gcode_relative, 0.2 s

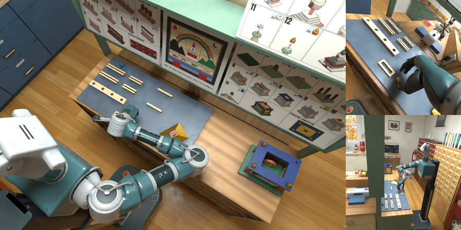R 362 80 54, -4 10 -99, 91 41 0, 34, tips 15 22 125, 24 71 125, 6 71 125, -10 40 66, -21 39 59. Base. Camera 183 -367 1027, 30 26 -92, 57 -82 -5

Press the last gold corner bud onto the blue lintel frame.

G91 G1 X1.7 Y-2.0 Z-12.4 A0.0 B0.0 C0.0 S34.8
